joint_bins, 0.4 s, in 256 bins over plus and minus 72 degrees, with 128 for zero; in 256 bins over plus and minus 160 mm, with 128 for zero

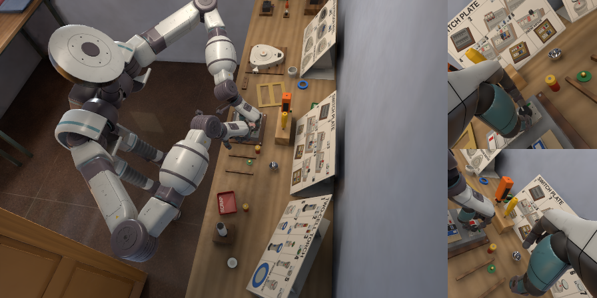R joints 120 49 -83 125 69 -69 47, 639 -50 254, 0 0 -100, 84 54 0, 41, tips 21 16 153, 21 101 155, 9 54 93. L joints 129 53 -119 126 43 -59 80, 657 149 83, 2 2 -100, -98 19 -2, 8, tips 23 -38 153, 24 -77 155, 9 -56 79. Torso joints 431. Base. Camera 845 -699 1335, -21 48 -85, 97 20 -13

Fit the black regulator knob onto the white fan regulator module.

128 128 128 128 128 128 128 88 128 128 128 128 128 128 128 128 128 128 128 128 128 128 128 128 0 128 128 128 128 128 128 128 128 128 128 128 128 128
